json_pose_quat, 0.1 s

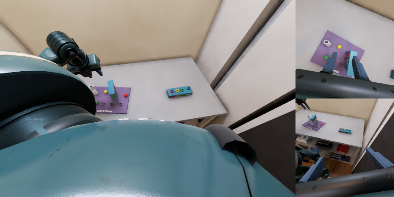R 254 -339 389, 48 66 -58, 87 -44 22, 110. L 292 462 209, 33 24 -91, 71 -70 7, 41. Base. Head 32 56. Camera 90 37 576, 48 30 -82, 52 -85 0
{"right": {"position": [0.254, -0.339, 0.389], "rotation": [0.151, -0.731, -0.506, -0.433], "gripper": 0.110}, "left": {"position": [0.292, 0.462, 0.209], "rotation": [0.046, -0.900, -0.381, -0.204], "gripper": 0.041}, "base": [0.000, 0.000, 0.000], "head": [0.552, 0.970]}

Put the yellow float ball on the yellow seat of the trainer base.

{"left": {"position": [0.278, 0.467, 0.186], "rotation": [0.062, -0.881, -0.440, -0.161]}, "head": [0.550, 0.969]}
